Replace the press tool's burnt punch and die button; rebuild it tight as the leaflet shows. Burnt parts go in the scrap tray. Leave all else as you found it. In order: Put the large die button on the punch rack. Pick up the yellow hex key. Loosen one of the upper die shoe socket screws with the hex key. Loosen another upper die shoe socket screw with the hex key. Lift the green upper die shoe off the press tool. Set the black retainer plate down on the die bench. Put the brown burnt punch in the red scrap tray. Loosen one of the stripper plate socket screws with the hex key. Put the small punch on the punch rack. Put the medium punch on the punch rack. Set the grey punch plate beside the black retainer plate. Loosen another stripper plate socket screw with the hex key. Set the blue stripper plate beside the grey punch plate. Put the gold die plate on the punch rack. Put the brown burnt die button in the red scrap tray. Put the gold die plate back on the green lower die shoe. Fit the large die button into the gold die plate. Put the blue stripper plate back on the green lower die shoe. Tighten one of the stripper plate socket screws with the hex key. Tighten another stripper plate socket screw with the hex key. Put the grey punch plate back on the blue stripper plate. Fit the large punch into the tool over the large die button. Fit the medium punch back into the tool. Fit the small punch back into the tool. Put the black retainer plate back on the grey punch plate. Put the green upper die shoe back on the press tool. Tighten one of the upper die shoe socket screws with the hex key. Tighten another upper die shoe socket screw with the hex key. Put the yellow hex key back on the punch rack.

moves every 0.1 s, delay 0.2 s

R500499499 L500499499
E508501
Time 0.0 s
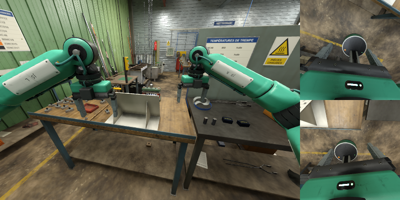C527 R554561364500600500600500500110e619546312 L453557328500600500600500501110e375543301 E500526

E530503
E561507
E594511
E622514
E641516
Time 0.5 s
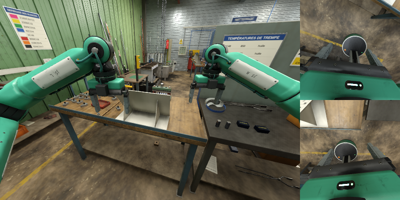C528 R574561355500600500599500486110e631545294 L469557334500600500599500487110e387543320 E508527

E649517
E646517
E630515
E605512
E571508
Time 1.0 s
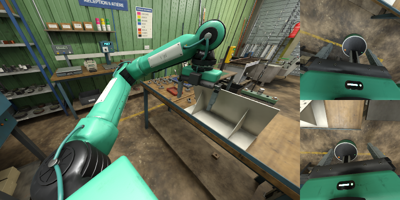C533 R642559273500600500563500422110e643543189 L551555329500600500564500423110e481541373 E551532

hold
hold
hold
hold
hold
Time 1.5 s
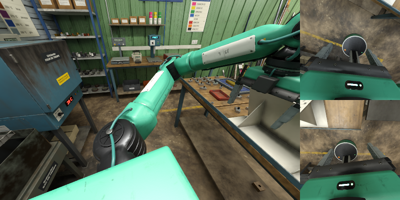C535 R650558228500600500536500407110e624542148 L580554309500600500537500407110e527540373 E569534

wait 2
R499498499 L499498499
R499493499e500494501 L499493499e501495500
R498485499e501487501 L499486499e501487500
R498478500e501480502 L498479499e501480500
R498474500e500477502 L498474500e501477500
R499471500e500475504 L499470500e502476498
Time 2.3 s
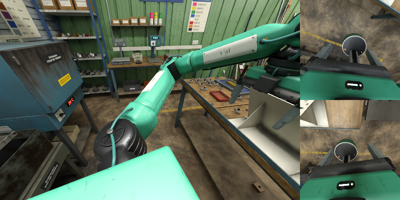C535 R650558228500600500536500407110e624544148 L580554309500600500537500407110e528541373 E569534

R499475499e500478503 L499474500e502479499
R499479499e501481502 L499479499e502481500
R499478500e501480502 L499479499e501480500
R499477500e500478502 L499478499e501479500
R498479499e500480501 L498479499e501481500
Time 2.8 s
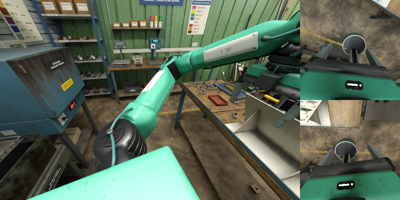C535 R650556228500600500536500407110e624543148 L580553309500600500537500407110e528541372 E569534

R499479499e501481502 L498479499e501481500
R499479500e501480502 L499479499e501480500
R499478500e501479502 L499478500e501480500
R499480499e501480501 L499481500e501481500
R499486499e501484500 L499486499e500485501
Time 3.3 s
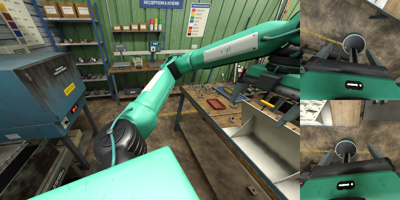C535 R650557228500600500536500407110e624543148 L580553309500600500537500407110e528541372 E569534

hold
L499498500
R499499500
hold
hold
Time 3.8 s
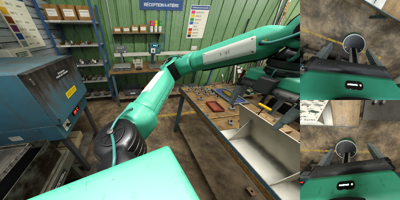C535 R650558228500600500536500407110e624543148 L580555309500600500537500407110e528540373 E569534

hold
B501502500
R499499499 B502506499
B503512498
B504517497
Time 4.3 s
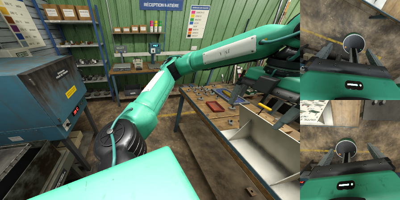C535 R650558228500600500536500407110e624542148 L580554309500600500537500407110e528540373 E569534

B505522497
B507527496
B508532495
B510536494
B511540493
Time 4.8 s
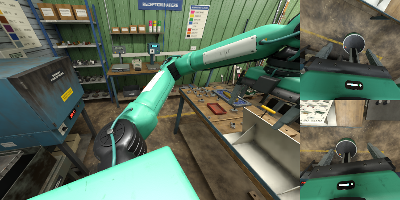C535 R650558228500600500536500407110e624542147 L580554309500600500537500407110e528540371 E569534

B512544493
B512549493
B513553492
B515556491
B516559490
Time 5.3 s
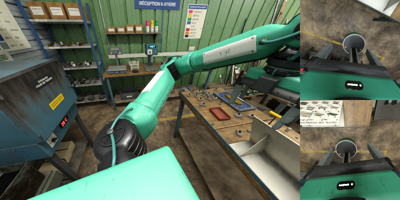C535 R650558228500600500536500407110e624542146 L580554309500600500537500407110e527540370 E569534

B516562490
B517565490
B518567490
B518569489
B519571488
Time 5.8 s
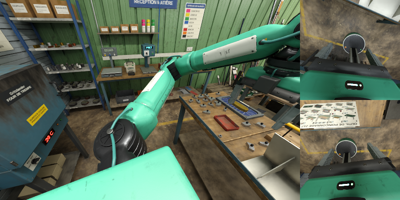C535 R650558228500600500536500407110e625542145 L580554309500600500537500407110e527540370 E569534

B519572488
B519573489
B519573489
B520574488
B520573488
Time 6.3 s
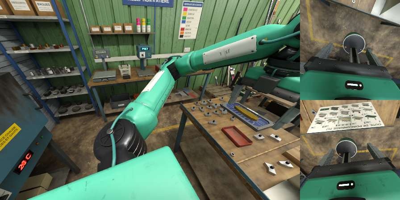C535 R650558228500600500536500407110e625542144 L580554309500600500537500407110e528540369 E569534

B520573489
L499499499 B519572489
B519571488
B518569489
B517567490
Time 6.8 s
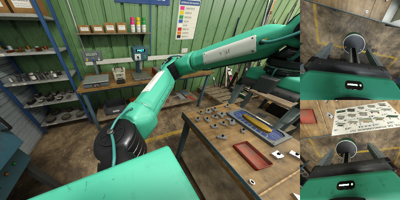C535 R650558228500600500536500407110e625542144 L580554309500600500537500407110e527540369 E569534

B517565490
B517562490
B516559490
B515556491
B514553492
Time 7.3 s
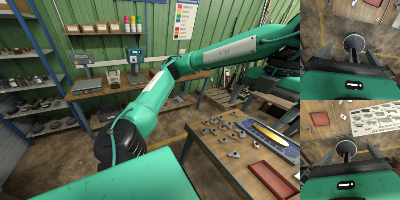C535 R650558228500600500536499407110e625542144 L580554309500600500537500407110e528540369 E569534

B513549492
B511545492
B510541494
B509536495
B509531495
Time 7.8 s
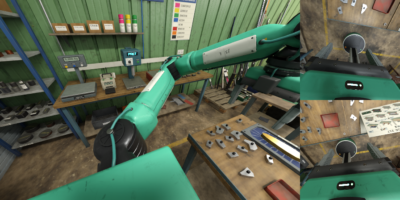C535 R650558228500600499536499407110e624542145 L580554309500600500537500407110e528540370 E569534

B507527495
B506523496
B504517497
B503512499
B502507499
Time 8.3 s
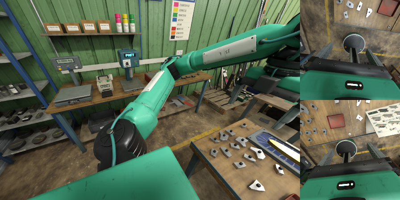C535 R650558228500600499536499407110e624542146 L580554309500600500537500407110e528540371 E569534

hold
hold
hold
hold
hold
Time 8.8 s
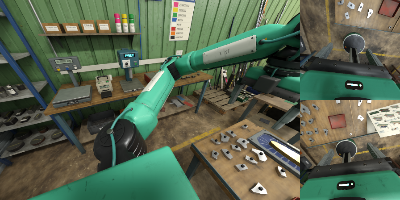C535 R650558228500600500536500407110e624542148 L580554309500600500537500407110e527540373 E569534

R496514499500500500487e498499493
R493530497500500500475e495497484
R492542495e493495480
R492547495500500500488e494496483
R492549496e497506486
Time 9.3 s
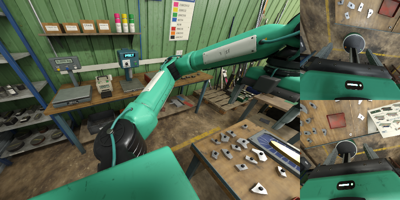C535 R648566227500600499536499407085e623542144 L580554309500600500537500407110e528540373 E569534

R492550497501500500489e500516489
R492551497
R493550496500500500488
R492549496
R492549496500500500494
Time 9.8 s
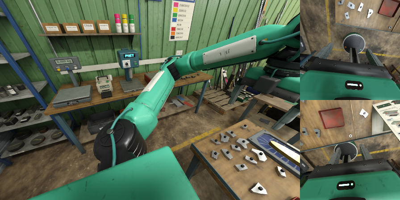C535 R645594225500600500536500407052e621546136 L580554309500600500537500407110e528540373 E569534

R492549496
R492550496e500520496
R493550497501500500500e500518498
R493549497e501521500
R493549497
